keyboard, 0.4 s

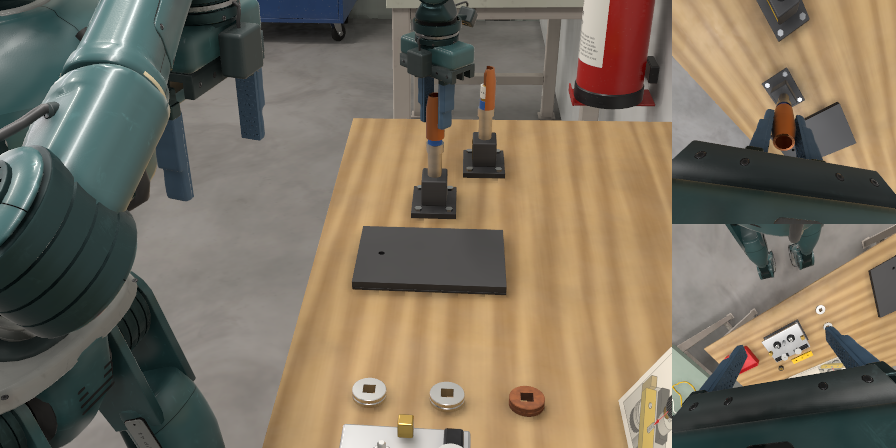R -115 322 673, 0 100 0, 41 0 91, 110. L 127 541 1226, 0 100 0, 62 0 -79, 28. Base. Camera 695, -2 51 86, 100 4 0

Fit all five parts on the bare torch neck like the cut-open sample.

L> f3 x28
